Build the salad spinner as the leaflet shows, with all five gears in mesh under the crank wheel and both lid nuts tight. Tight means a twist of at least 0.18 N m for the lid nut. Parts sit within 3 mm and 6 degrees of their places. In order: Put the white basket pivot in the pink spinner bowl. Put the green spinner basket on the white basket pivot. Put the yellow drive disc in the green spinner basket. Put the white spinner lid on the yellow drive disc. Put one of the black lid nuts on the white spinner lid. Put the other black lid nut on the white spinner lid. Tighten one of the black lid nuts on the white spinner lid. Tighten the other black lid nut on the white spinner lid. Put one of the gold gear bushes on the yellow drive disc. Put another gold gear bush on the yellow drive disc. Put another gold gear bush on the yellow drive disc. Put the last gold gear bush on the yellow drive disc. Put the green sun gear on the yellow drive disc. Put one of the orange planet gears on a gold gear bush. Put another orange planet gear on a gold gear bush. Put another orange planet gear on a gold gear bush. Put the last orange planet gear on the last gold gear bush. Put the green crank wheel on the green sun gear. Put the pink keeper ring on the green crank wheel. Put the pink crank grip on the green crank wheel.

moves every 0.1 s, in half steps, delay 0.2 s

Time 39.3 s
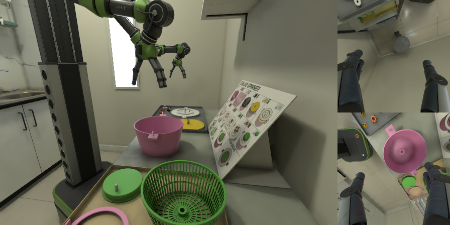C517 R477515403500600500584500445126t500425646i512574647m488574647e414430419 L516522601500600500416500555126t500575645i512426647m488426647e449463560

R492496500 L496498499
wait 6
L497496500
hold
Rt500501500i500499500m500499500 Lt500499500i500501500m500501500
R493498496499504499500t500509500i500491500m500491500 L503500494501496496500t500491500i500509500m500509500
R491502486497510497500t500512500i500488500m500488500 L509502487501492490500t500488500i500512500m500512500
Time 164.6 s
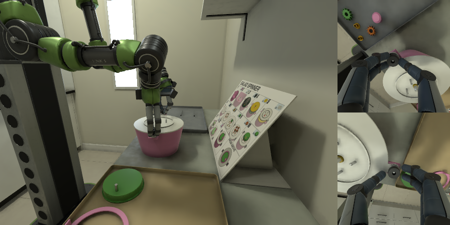C517 R485549369501600495525494403034t500474645i512525646m488525646e403482370 L491549426496600504569506428017t500517645i512483646m488484646e405490477

hold
L499498501
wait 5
R499498501500502500500t500504500i500496500m500495500 L499500501500502500500t500491497i500507498m500508497
R499498501500504500500 L499500501500504500500t500489496i500509497m500510496
R499498501500510500500t500504500i500496500 L499500501500510500500t500488496
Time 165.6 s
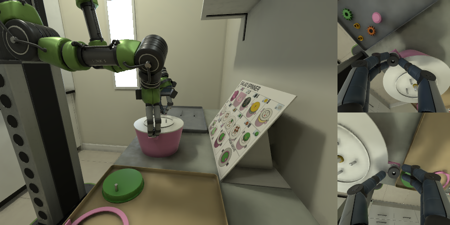C517 R485549369501600495525494403034t500474645i512525646m488525646e404482370 L491549426496600504569506428017t500518645i512483646m488484646e405490477

R499500501500518500500t500504500i500496500m500495500 L499500501500518500500i500510497
R499500501500550500500t500504500i500496500m500495500 L497500500500550500500t500490497i500508498m500508497
R499500501499584499500t500504500i500496500m500496500 L497500500500582500500t500489496i500509497m500509497
R499498501499614499500t500502500i500499500m500499500 L497500500499606499500
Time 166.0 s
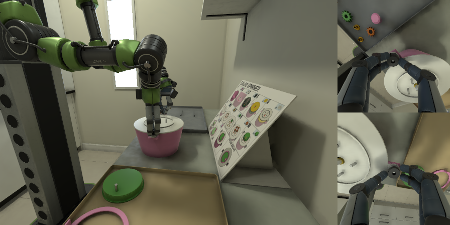C517 R485549369501600495520494402025t500478645i512521646m488520646e403483370 L491549426496600504565506424016t500517645i512483646m488484646e405490477

R499498501500632497500t500509497i500495498m500495498 L497500500499614499500
R501498501500640497500t500516493i500490496m500490496 L497500500497618500500
R501498501500644497500t500517492i500488495m500489495 L497500500497618500500
R501498499500644497500t500518493i500488496m500490497 L497500500497616500500
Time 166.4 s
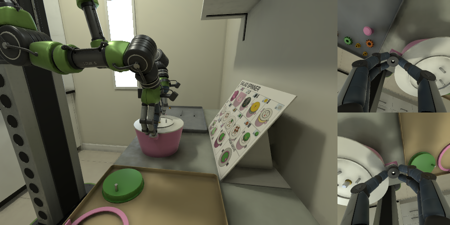C517 R485549369497600494464493407020t500480646i512518646m488516646e395486371 L491549426499600506519506402016t500517645i512484646m488484646e409489476

R501498499501636496500t500518492i500486495 L497500500499614501500
R503496497500600494500t500519492i500485495m500490496 L496498502500614500500
L496498502500612500500
R500496497498522496500t500516493i500486495m500492496 L494500500499584501500
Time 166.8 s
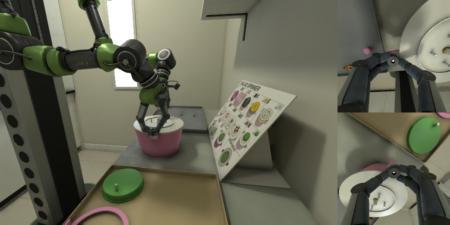C517 R485549369493600498408493462015t500482644i512517646m488512645e386489374 L491549426503600505455505411016t500517645i512484646m488485646e417487473

Rt500516494 L497500500500548503500
Rm500491497
hold
hold
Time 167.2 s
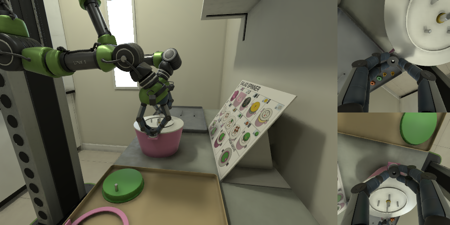C517 R485549369495600499401495486015t500483644i512517646m488512645e384489375 L490549426505600502417505444016t500517645i512484646m488484646e423484469

Rt500515494m500492497
Rt500509497i500492498m500495498 L497500500500498500500t500494498i500505498m500505498
R500496497499494501500t500501500i500499500m500499500 L499500499500494500500t500499500i500501500m500501500
R500496497499474501500t500499500i500501500m500501500 L501500499500474500500t500501500i500499500m500499500
R499498499499436501500t500498500i500503500m500503500 L501500499500438500500t500503500i500498500m500498500
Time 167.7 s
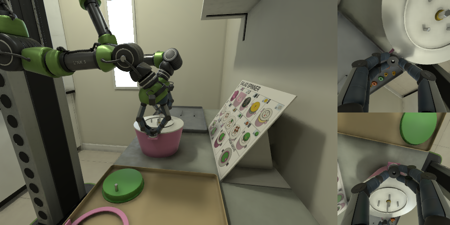C517 R485549369495600499401495486015t500482645i512517646m488512645e384489375 L490549426504600502416505446016t500517645i512483646m488484646e424484469

R497498500499402501500t500497500i500503500m500504500 L501500499500406500500t500504500i500496500m500497500
R497500500500380500500i500503500 L501500499500386500500i500496500m500496500
R496498502500372500500t500497500i500501500m500503500 L501498499500378500500t500502500
R497498503503370500500 L500498500500376500500t500502500i500498500m500497500
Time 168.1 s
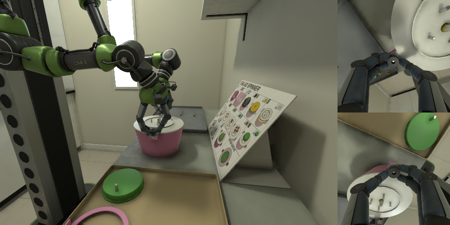C517 R485549369495600497409494459021t500479645i512520646m488515645e386489374 L491549426503600504434505425022t500521645i512481646m488482646e421485471

R497496503503370500500t500499500i500501500m500505501 L500498500499374499500i500498500m500498500
R496498502503370500500t500499500m500505501 L500498500499374499500m500498500
R496498502501370501500m500505501 L500498500499376499500t500501500
R496498502501372501500i500501500 L500496500499376499500
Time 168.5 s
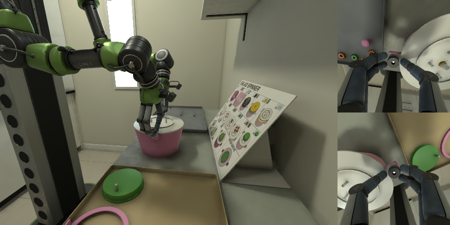C517 R485549369498600494460493409026t500477645i512522646m488518645e394486371 L491550426499600506499506400028t500523645i512478646m488478646e413488474

R497496503500390503500 L500496500499394499500
R496496502500428503500 L500498500497432497500
Rm500501500 L499498499500466497500
R497498500
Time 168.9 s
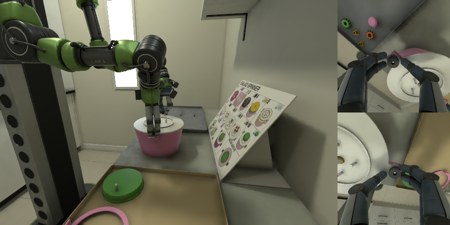C517 R485549369503600494530494405029t500476645i512523646m488522646e403482370 L492549426495600504563506423030t500524645i512477646m488477646e406490476

R499498501501498501500 L497498500
L497498500500500500500
hold
hold
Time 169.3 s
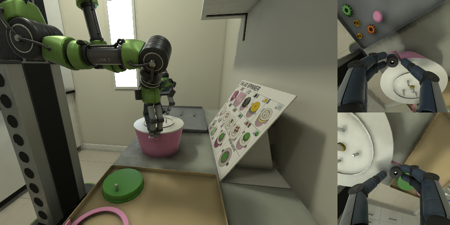C517 R484549369502600495544494411030t500476645i512523646m488523646e406481370 L492549426496600503574505433030t500524645i512477646m488477646e405490477

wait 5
R499498501499502499500t500504500i500495500m500495500 L499500501500502500500t500495500i500504500m500504500
R499498501499504499500 L499500501500504500500
R499498501500508500500t500504500 L499500501500510500500
R499498501500518500500i500499500m500499500 L497498500500520500500t500496500i500504500m500504500
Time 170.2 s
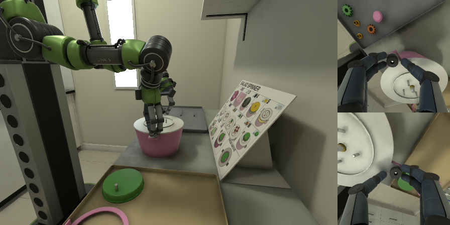C517 R485549369502600495544495410029t500477645i512522646m488523646e406481370 L492549426496600503574505432029t500524645i512478646m488478646e405490477

R499500501500550500500t500505498i500495498m500496498 L497498500500550500500t500498499i500501500m500501500
R501500501500584500500t500512495i500489496m500490496 L496498499500582500500t500492497i500505498m500506498
R501500501500608500500t500520491i500483494m500483494 L497498497499606499500t500488495i500508497m500509497
R503498503501620499500t500519491i500484494m500483494 L496498496499618499500t500491497i500505498m500506498
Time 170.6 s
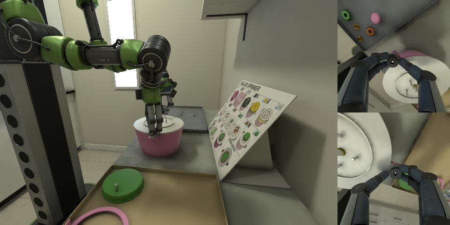C517 R485549369502600494534494406022t500481645i512520647m488520647e405482370 L492549426496600504565506424020t500519645i512482646m488481647e405490476

R501498501500626497500t500519491i500483494m500483494 L494498497497622500500t500490496i500506498m500508497
R503496500500628497500 L494498497497622500500t500488495i500508497m500510496
R503496500500628497500 L496498499497624500500t500487494i500509497m500511496
R501496499501628496500 L494496500497624500500t500486494i500510497m500511496
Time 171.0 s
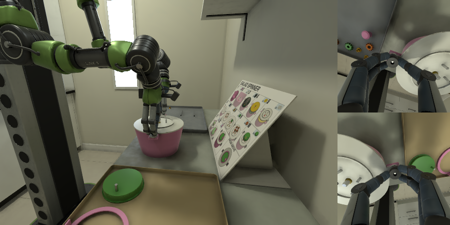C517 R485549369497600494470493405015t500484643i512517645m488517645e396485371 L491550425499600506508506400017t500517644i512484645m488482646e411489475

R501498499501628496500 L494496500499624501500t500487495i500509497m500510497
R501496499501622496500 L494496500499616501500t500485494i500511496m500512496
R501496499498586496500 L494496500499584501500t500486494i500510496m500511496
R503496500498548496500 Lt500488495i500509497
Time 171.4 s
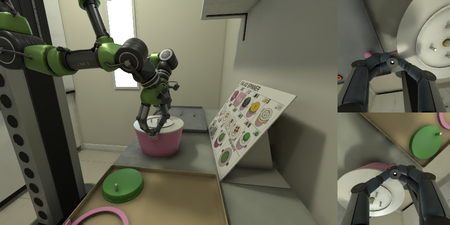C517 R486549369494600497414493450015t500484643i512516646m488516646e388488373 L491550425503600504441505420016t500516644i512484645m488482646e420486471

hold
hold
hold
hold
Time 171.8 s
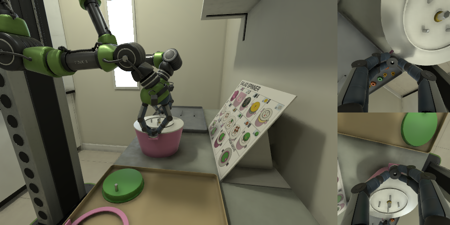C517 R486549368495600499401495485015t500484643i512516646m488516646e386489375 L490550425504600502416505446016t500516644i512484645m488482646e424484469

hold
hold
R497496503
L499494499
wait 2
R497494503500496500500t500515493i500486494m500487495 L499496501500496500500
R496494504500486500500t500507498i500494498m500495498 L497496503500486500500t500495499i500504499m500505499
R496496504500452500500t500499500i500501500m500501500 L500496503500454500500t500501500i500499500m500499500
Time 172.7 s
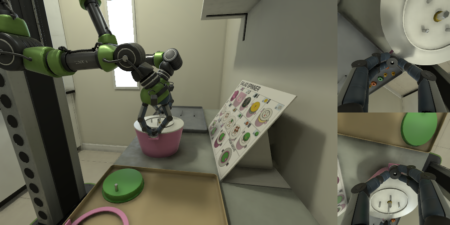C517 R486549368495600498401495486015t500484643i512517646m488516646e385489375 L490549425504600502416505446016t500516644i512484645m488482646e424484469

R494496503501416501500t500498500i500502500m500502500 L500496500500418500500t500502500i500498500m500498500
R494498503501388501500t500497500i500503500m500503500 L500496500500392500500t500503500i500497500m500497500
R496496502500376500500 L499498501500380500500
R497498503501372499500 L499500501500376500500i500498500
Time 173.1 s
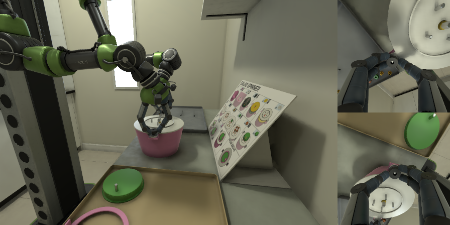C517 R486549369495600497407494464019t500482644i512519646m488518646e386489374 L491549425503600504430505429019t500518644i512483645m488480646e422485470

R497498503503370500500 L499500501500374500500m500500499
R497498503503370500500 L500498500499374499500t500501500i500499500
R497498500501372501500i500502500m500501500 L501498501499376499500t500502500i500498500m500499500
R497498500501372501500 L501498501499376499500t500503501i500498501
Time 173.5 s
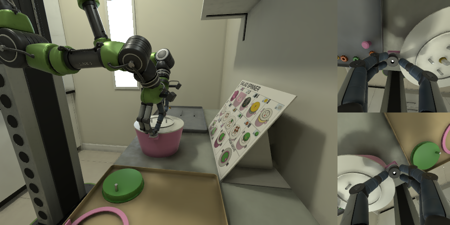C517 R485549369497600494453493412023t500480644i512520646m488520646e393487372 L491549425499600506491506401023t500520644i512480646m488478646e413488474

R497498500501378501500t500498500m500502500 L499498501499382499500t500503501i500498501
R496496502501412501500t500497501i500501500 L500498500500414497500i500498501
R496496502501452501500t500497501i500501500 Lt500502500
Rt500497501m500501500 L499498499t500501500
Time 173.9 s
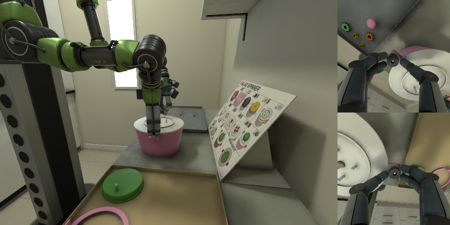C517 R485549369502600494525494403025t500480644i512522646m488521646e404482370 L491549426495600504558506419027t500522645i512478646m488478646e406490476

Rt500498501m500501501
hold
hold
R499500501500502500500t500505500i500496500m500495500 L497500500500502500500t500496500i500505500m500504500
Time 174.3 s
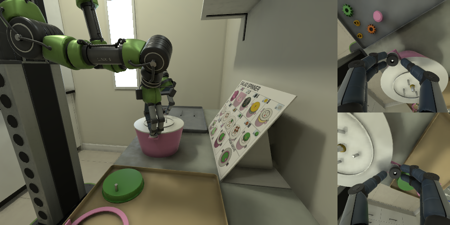C517 R485549369503600495544494410029t500476645i512523646m488522646e406481370 L492549426496600503574506433029t500524645i512477647m488478646e405490476

R499500501500504500500 L497500500500504500500
R499498501500510500500t500505500i500496500m500495500 L497498500500510500500t500496500i500505500
R497498500500520500500t500504500i500496500m500496500 L499498501499518499500t500496501i500501500m500504501
R500498500500550500500t500502499i500498499m500498499 L497498500499550499500t500498499i500502499m500501500
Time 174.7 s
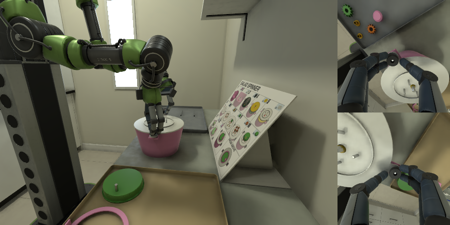C517 R485549369502600495543495410023t500480645i512520646m488519647e407481370 L491549425496600504573506432023t500521645i512480647m488481646e405490476

R500498500500582500500t500509496i500493498m500492497 L497498500500582500500t500492497i500508497m500506498
R503498500499608499500t500514493i500489496m500488495 L496498499500606500500t500489494i500511496m500508496
R501498501500620497500t500516493i500489496m500487495 L496498499499618501500t500490496i500509497m500507497
R501498499500626497500t500517492i500488495m500486494 L496498499497622500500t500485494i500512496m500510497
